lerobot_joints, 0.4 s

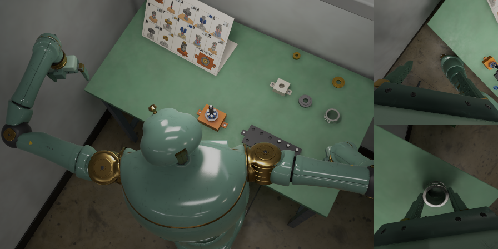R joints 67 106 -123 110 83 -39 -78, 128 -547 887, 0 0 -100, -99 -15 0, 57. L joints 107 74 -82 103 154 -141 86, 394 419 1251, 0 0 -100, 0 -100 0, 110. Torso joints 446. Base. Camera -265 -117 2548, 34 8 -94, 0 -100 -9
{"right_j1.pos": 67.2, "right_j2.pos": 106.4, "right_j3.pos": -123.1, "right_j4.pos": 109.8, "right_j5.pos": 82.5, "right_j6.pos": -39.0, "right_j7.pos": -78.2, "right_grip.pos": 52, "left_j1.pos": 107.1, "left_j2.pos": 74.0, "left_j3.pos": -82.5, "left_j4.pos": 103.2, "left_j5.pos": 154.0, "left_j6.pos": -141.3, "left_j7.pos": 86.0, "left_grip.pos": 100, "t1.pos": 445.9, "forward.pos": 0.0, "left.pos": 0.0, "turn_left.pos": 0.0}

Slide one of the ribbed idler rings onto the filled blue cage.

{"right_j1.pos": 66.2, "right_j2.pos": 107.6, "right_j3.pos": -114.1, "right_j4.pos": 118.8, "right_j5.pos": 82.6, "right_j6.pos": -50.4, "right_j7.pos": -67.1, "right_grip.pos": 43, "left_j1.pos": 107.0, "left_j2.pos": 73.9, "left_j3.pos": -82.5, "left_j4.pos": 103.1, "left_j5.pos": 153.8, "left_j6.pos": -141.2, "left_j7.pos": 85.9, "left_grip.pos": 100, "t1.pos": 446.0, "forward.pos": 0.1, "left.pos": 0.1, "turn_left.pos": 0.0}
